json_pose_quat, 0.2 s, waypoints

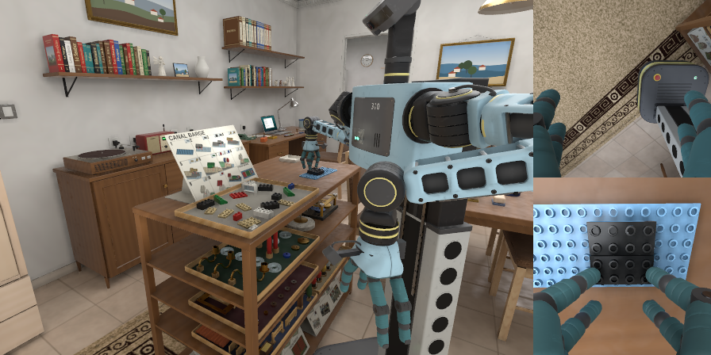R 14 -717 47, 1 -1 -100, 80 61 0, 42, tips 18 -28 131, 19 30 132, -19 29 131, -19 -29 131. L 283 342 59, 0 0 -100, 0 -100 0, 112, tips 19 66 131, 19 -66 131, -19 -66 131, -19 66 131. Base. Camera 544 734 421, -19 -94 -27, -98 20 -2
{"right": {"position": [0.014, -0.717, 0.047], "rotation": [0.005, 0.444, 0.896, 0.000], "gripper": 0.042, "thumb": [0.018, -0.028, 0.131], "index": [0.019, 0.030, 0.132], "middle": [-0.019, 0.029, 0.131], "ring": [-0.019, -0.029, 0.131]}, "left": {"position": [0.283, 0.342, 0.059], "rotation": [0.001, -1.000, 0.000, 0.000], "gripper": 0.112, "thumb": [0.019, 0.066, 0.131], "index": [0.019, -0.066, 0.131], "middle": [-0.019, -0.066, 0.131], "ring": [-0.019, 0.066, 0.131]}, "base": [0.000, 0.000, 0.000]}

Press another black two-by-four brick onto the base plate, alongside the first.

{"right": {"gripper": 0.020, "thumb": [0.018, -0.021, 0.131], "index": [0.019, 0.021, 0.132], "middle": [-0.019, 0.021, 0.131], "ring": [-0.019, -0.020, 0.131]}, "left": {"rotation": [0.000, -1.000, 0.000, 0.001]}}
